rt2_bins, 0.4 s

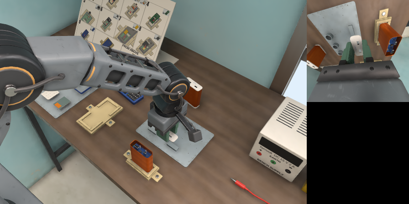R 510 -181 101, 0 0 -100, -100 9 0, 24. Camera 134 -426 732, 52 40 -75, 61 -80 -1

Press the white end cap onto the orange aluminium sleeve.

0 77 142 152 128 128 130 216
